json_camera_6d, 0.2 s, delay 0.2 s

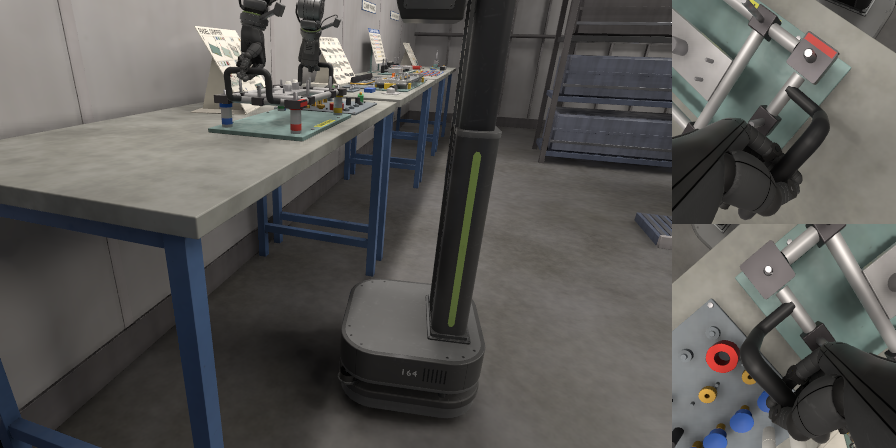R -66 -525 1414, 9 11 99, -20 97 -9, 0, tips 12 35 103, 20 41 104, 4 36 102, -9 36 47, -18 35 42. L -219 -347 995, -42 86 -28, -19 -39 -90, 0, tips 13 -36 103, 20 -41 105, 5 -35 101, -8 -36 47, -19 -36 43. Base. Camera 1071, 3 -92 -39
{"right": {"position": [-0.066, -0.525, 1.414], "rotation": [0.975, 0.193, -0.107, -0.203, 0.975, -0.094], "gripper": 0.000, "thumb": [0.012, 0.035, 0.103], "index": [0.020, 0.041, 0.104], "middle": [0.004, 0.036, 0.102], "ring": [-0.009, 0.036, 0.047], "little": [-0.018, 0.035, 0.042]}, "left": {"position": [-0.219, -0.347, 0.995], "rotation": [0.888, 0.325, -0.325, -0.188, -0.389, -0.902], "gripper": 0.000, "thumb": [0.013, -0.036, 0.103], "index": [0.020, -0.041, 0.105], "middle": [0.005, -0.035, 0.101], "ring": [-0.008, -0.036, 0.047], "little": [-0.019, -0.036, 0.043]}, "base": [0.000, 0.000, 0.000]}

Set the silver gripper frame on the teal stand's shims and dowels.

{"right": {"position": [-0.066, -0.523, 1.413], "rotation": [0.976, 0.191, -0.107, -0.201, 0.975, -0.093], "gripper": 0.000, "thumb": [0.013, 0.031, 0.103], "index": [0.020, 0.047, 0.104], "middle": [0.004, 0.043, 0.102], "ring": [-0.009, 0.035, 0.047], "little": [-0.018, 0.035, 0.043]}, "left": {"position": [-0.218, -0.346, 0.996], "rotation": [0.888, 0.323, -0.327, -0.190, -0.391, -0.901], "gripper": 0.000, "thumb": [0.013, -0.031, 0.103], "index": [0.021, -0.047, 0.105], "middle": [0.004, -0.042, 0.102], "ring": [-0.008, -0.036, 0.047], "little": [-0.018, -0.036, 0.043]}, "base": [0.000, 0.000, 0.000]}
